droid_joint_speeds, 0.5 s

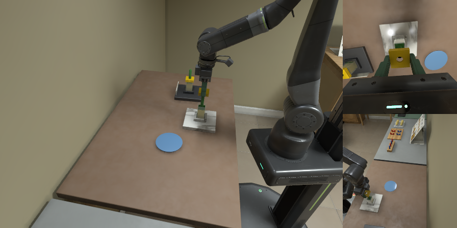R joints 23 19 102 0 59 -9, 379 -209 176, 0 0 -100, 25 97 0, 45. Torso joints 482. Camera 579 595 663, -6 -79 -60, -100 6 1

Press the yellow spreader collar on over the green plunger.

[0.00, 0.02, 0.01, 0.00, -0.03, 0.00, 0.68, 0.000]
